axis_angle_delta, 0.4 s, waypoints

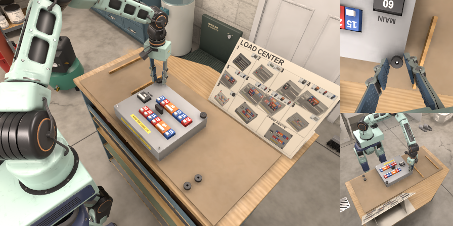R 564 205 96, -1 0 -100, -43 91 0, 36. Base. Camera 80 -432 774, 43 50 -75, 75 -66 -1

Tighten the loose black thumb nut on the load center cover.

position: -0.1 0.0 0.0; rotation: 0.00 0.00 1.00 48.0
base: 0.0 0.0 0.0
